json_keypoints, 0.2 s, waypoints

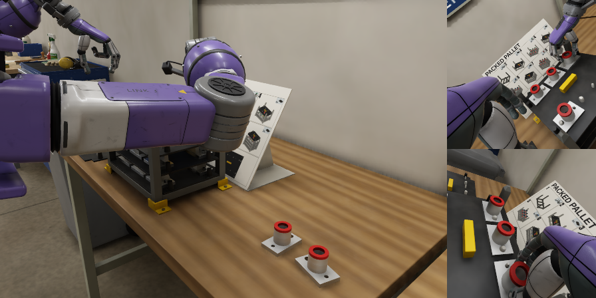R 556 106 178, -3 4 -100, 65 76 1, 30, tips 14 24 125, 24 70 126, 6 67 125, -10 43 56. L 398 371 306, 0 0 -100, -96 29 0, 50, tips 15 -14 124, 23 -79 126, 6 -79 125, -10 -41 66. Base. Camera 44 -641 451, 58 73 -36, 78 -62 0
{"right": {"points": [559.5, 101.4, 297.5, 539.9, 86.8, 177.4, 572.2, 125.0, 177.9], "thumb": [14.4, 23.7, 124.6], "index": [23.9, 70.0, 126.0], "middle": [5.9, 67.3, 124.8], "ring": [-9.9, 42.9, 56.0]}, "left": {"points": [397.9, 371.1, 426.2, 365.1, 381.1, 306.1, 431.8, 360.5, 306.4], "thumb": [14.6, -14.4, 124.4], "index": [23.4, -79.1, 125.7], "middle": [5.8, -79.2, 125.2], "ring": [-9.7, -40.7, 65.8]}, "base": [0.0, 0.0, 0.000]}

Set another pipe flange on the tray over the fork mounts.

{"right": {"points": [558.3, 99.0, 314.8, 537.1, 82.8, 194.7, 572.7, 124.5, 195.2], "thumb": [14.4, 20.2, 124.6], "index": [23.9, 73.5, 126.0], "middle": [6.0, 71.9, 124.8], "ring": [-9.9, 42.4, 57.0]}, "left": {"points": [397.8, 371.0, 426.4, 364.9, 381.0, 306.3, 431.7, 360.5, 306.6], "thumb": [14.7, -14.9, 124.4], "index": [23.1, -78.5, 125.7], "middle": [5.8, -78.6, 125.1], "ring": [-9.7, -40.6, 65.9]}, "base": [0.0, 0.1, 0.000]}
